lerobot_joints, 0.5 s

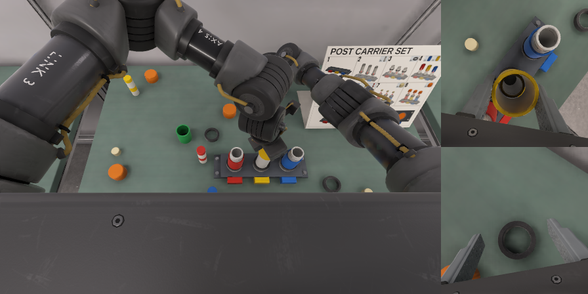R joints 55 10 -57 45 -48 -15 -140, 696 -58 53, 35 50 -79, 82 -57 0, 85. L joints 92 -16 -109 107 -59 -20 -36, 355 -146 179, 15 -31 -94, -91 -42 0, 51. Torso joints 920. Base. Camera 110 0 713, 41 0 -91, 0 -100 0
{"right_j1.pos": 54.9, "right_j2.pos": 10.0, "right_j3.pos": -56.9, "right_j4.pos": 44.8, "right_j5.pos": -47.6, "right_j6.pos": -14.9, "right_j7.pos": -140.5, "right_grip.pos": 77, "left_j1.pos": 92.5, "left_j2.pos": -15.7, "left_j3.pos": -109.2, "left_j4.pos": 106.6, "left_j5.pos": -58.8, "left_j6.pos": -20.0, "left_j7.pos": -35.9, "left_grip.pos": 46, "t1.pos": 919.8, "forward.pos": 0.0, "left.pos": 0.0, "turn_left.pos": 0.0}

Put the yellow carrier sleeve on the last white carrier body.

{"right_j1.pos": 54.9, "right_j2.pos": 10.1, "right_j3.pos": -56.8, "right_j4.pos": 44.9, "right_j5.pos": -47.7, "right_j6.pos": -15.0, "right_j7.pos": -140.4, "right_grip.pos": 77, "left_j1.pos": 84.1, "left_j2.pos": -15.9, "left_j3.pos": -115.2, "left_j4.pos": 100.7, "left_j5.pos": -54.1, "left_j6.pos": -25.2, "left_j7.pos": -43.2, "left_grip.pos": 37, "t1.pos": 919.7, "forward.pos": 0.0, "left.pos": 0.0, "turn_left.pos": 0.0}
